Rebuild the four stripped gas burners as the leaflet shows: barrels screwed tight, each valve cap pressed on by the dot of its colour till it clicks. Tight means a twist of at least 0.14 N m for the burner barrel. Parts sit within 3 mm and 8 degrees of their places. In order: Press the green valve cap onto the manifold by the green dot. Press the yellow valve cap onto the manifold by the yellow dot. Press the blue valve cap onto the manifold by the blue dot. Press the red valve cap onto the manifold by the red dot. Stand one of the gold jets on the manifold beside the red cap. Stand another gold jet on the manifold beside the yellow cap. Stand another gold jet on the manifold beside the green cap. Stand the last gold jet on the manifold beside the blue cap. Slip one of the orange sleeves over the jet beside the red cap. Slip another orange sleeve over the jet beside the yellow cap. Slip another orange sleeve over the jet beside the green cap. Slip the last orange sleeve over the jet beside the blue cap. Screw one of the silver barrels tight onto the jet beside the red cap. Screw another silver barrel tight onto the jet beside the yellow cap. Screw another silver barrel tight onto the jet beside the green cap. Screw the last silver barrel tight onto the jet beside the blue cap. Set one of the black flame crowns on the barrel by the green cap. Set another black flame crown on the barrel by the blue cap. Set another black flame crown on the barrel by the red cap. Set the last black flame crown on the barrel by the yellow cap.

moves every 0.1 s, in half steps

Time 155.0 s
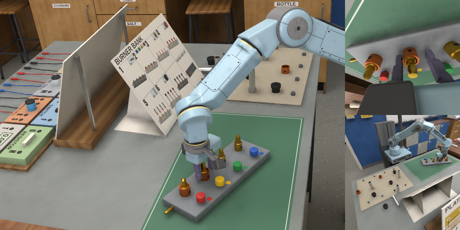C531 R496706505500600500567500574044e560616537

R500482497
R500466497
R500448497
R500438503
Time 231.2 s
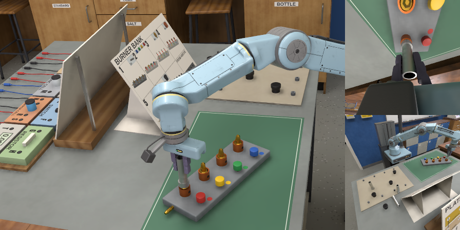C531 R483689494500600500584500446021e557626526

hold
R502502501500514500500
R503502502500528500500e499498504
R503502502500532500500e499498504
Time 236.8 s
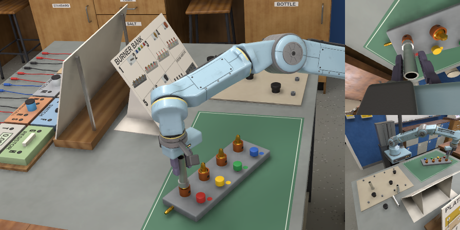C531 R482689491500600500572500569031e555630527

R502500497500462500500
R504500498500462500500
R504500498500462500500
R504502498500462500500
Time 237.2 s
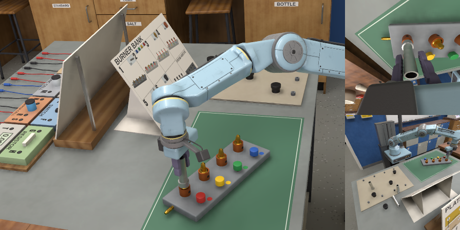C531 R483689490500600500549500587031e555630528

R504502498500462500500
R504500498500462500500
R504500498500462500500
R504500498500462500500e497498510
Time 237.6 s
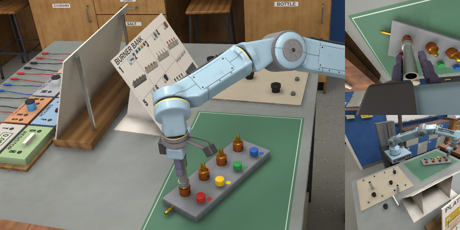C531 R484690490500600500522500598031e555629528

R506500499500462500500e499498512
R504500501500462500500
R506498499500462500500
R506498499500462500500
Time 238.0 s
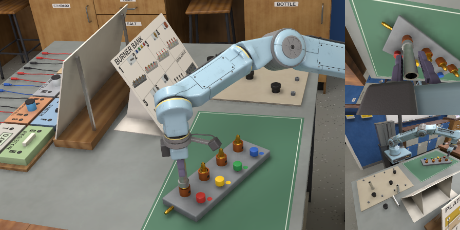C531 R485690489500600500492500600031e555628530

R504500501500462500500
R504500501500462500500
R504498501500462500500
R504498501500462500500
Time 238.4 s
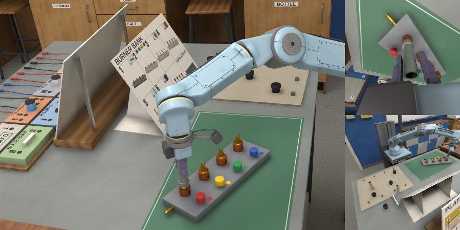C531 R486689489500600500464500593031e555627531

R503500502500462500500
R505502503500462500500
R505502503500462500500
R503500502500462500500
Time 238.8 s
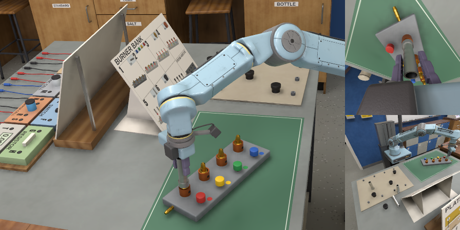C531 R487690490500600500438500579031e555626533

R502500501500464500500
R503500502500462500500
R504500505500462500500
R504500505500462500500e497500518
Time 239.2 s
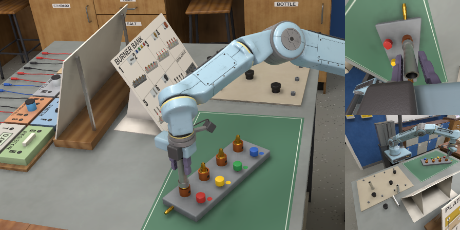C531 R488690490500600500421500561031e555626534

R502500504500462500500
R502502504500462500500
R502502504500462500500
R501500506500462500500
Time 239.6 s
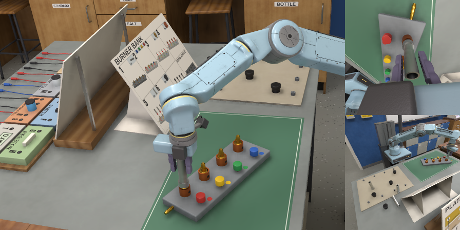C531 R488690492500600500405500532031e555626537

R499500504500462500500
R500500503500462500500
R502500504500462500500
R502498504500462500500
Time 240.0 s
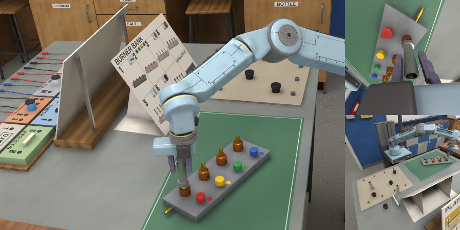C531 R488690493500600501400500503031e555626538

R501498506498462499500
R499500504498462499500
R498502506500464500500
R498502503500462500500
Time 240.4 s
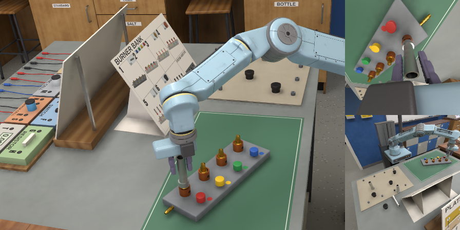C531 R488690493500600500403500477031e554626540

R498502503500462500500
R498500503500464500500
R499498504499462502500
R497498505499462502500
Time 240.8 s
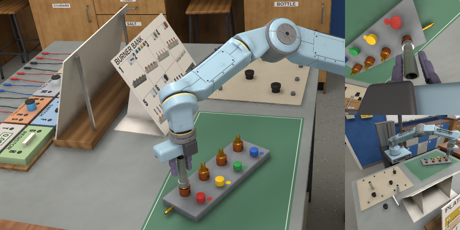C531 R488690494500600500415500447031e554626541

R497500505500462500500
R496500502501462498500e495510504
R496500502500462500500e495512504
R494500501500462500500e497508500
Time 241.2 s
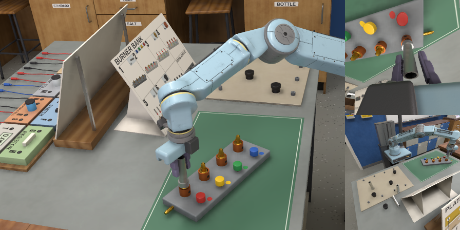C531 R487690495500600500434500425031e553628541

R496500499500464500500e497506498
R497500498500478500500
hold
hold
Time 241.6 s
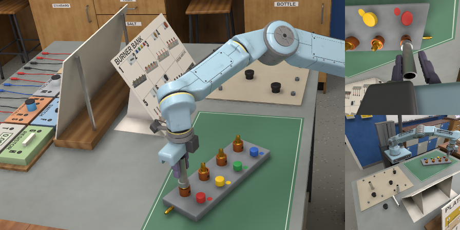C531 R486690495500600500448500415031e553629541

R500500500500500500481
hold
hold
hold
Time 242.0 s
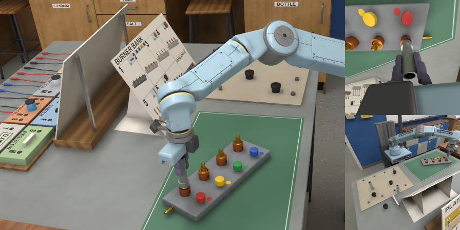C531 R486690495500600500448500415022e553629541

hold
hold
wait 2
R503500500500516500500
R503500500500530500500
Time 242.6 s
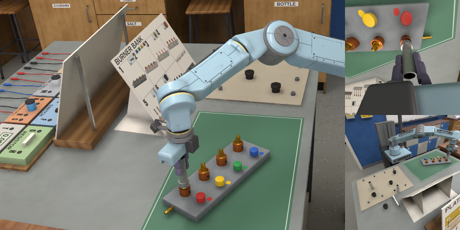C531 R487690495500600500444500417021e553628541

R503500500500534500500
R503500500500534500500
R501500498500534500500
R501500498500532500500
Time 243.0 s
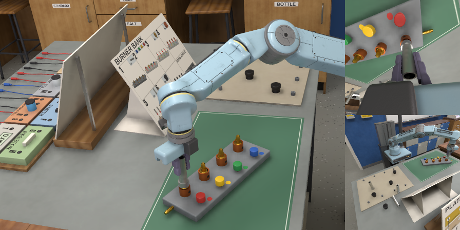C531 R487690494500600500425500434021e553628540

R501500498500520500500
R500500500500508500500
hold
hold
